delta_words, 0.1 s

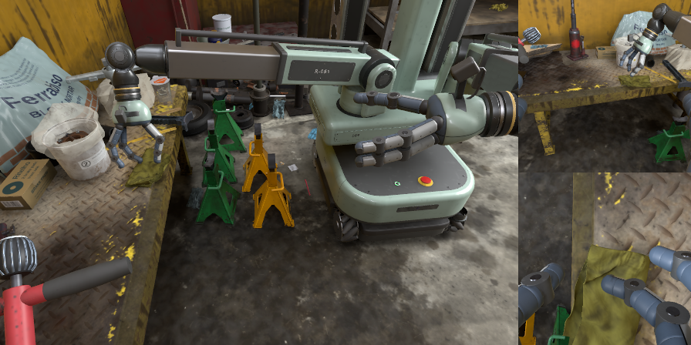R -324 495 599, 3 90 -44, -99 -3 -14, 49, tips 0 -42 145, 12 44 147, -12 4 144. L 147 265 388, -96 18 20, 20 0 98, 126, tips 0 75 145, 12 -74 147, -12 -74 147. Camera 1024, -3 68 73, 100 4 0

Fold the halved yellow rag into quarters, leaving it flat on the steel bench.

R right 1 away 2 ccw 1 close 1t500500500i500500500m500500500 L right 0
